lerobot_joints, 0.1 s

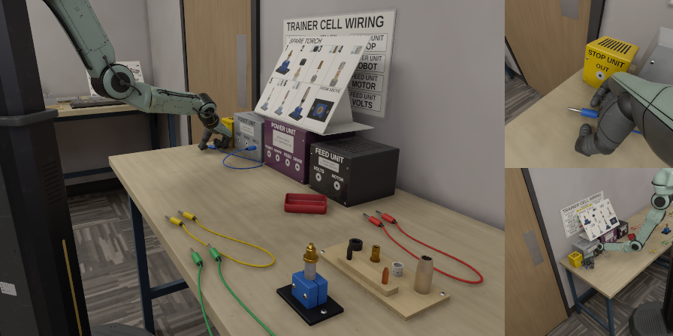R joints 29 17 61 29 -44 -5, 652 -190 3, 18 40 -90, 86 -50 -5, 26, tips 22 25 129, 22 86 130, 8 53 89, -14 49 80. Torso joints 831. Base. Camera -764 -785 430, 91 27 -32, 28 -96 -1
{"j1.pos": 29.5, "j2.pos": 16.7, "j3.pos": 61.0, "j4.pos": 29.2, "j5.pos": -44.3, "j6.pos": -5.0, "grip.pos": 22, "thumb_x.pos": 22.0, "thumb_y.pos": 24.6, "thumb_z.pos": 128.9, "index_x.pos": 22.4, "index_y.pos": 86.5, "index_z.pos": 130.3, "middle_x.pos": 7.6, "middle_y.pos": 52.5, "middle_z.pos": 89.5, "ring_x.pos": -13.6, "ring_y.pos": 48.6, "ring_z.pos": 79.6, "t1.pos": 830.5, "forward.pos": 0.0, "left.pos": 0.0, "turn_left.pos": 0.0}

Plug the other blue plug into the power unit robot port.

{"j1.pos": 30.4, "j2.pos": 18.4, "j3.pos": 57.5, "j4.pos": 33.1, "j5.pos": -44.2, "j6.pos": -11.6, "grip.pos": 19, "thumb_x.pos": 22.0, "thumb_y.pos": 26.5, "thumb_z.pos": 129.0, "index_x.pos": 22.3, "index_y.pos": 81.4, "index_z.pos": 130.3, "middle_x.pos": 7.6, "middle_y.pos": 52.6, "middle_z.pos": 88.9, "ring_x.pos": -13.5, "ring_y.pos": 48.6, "ring_z.pos": 79.7, "t1.pos": 830.5, "forward.pos": 0.1, "left.pos": 0.0, "turn_left.pos": 0.0}
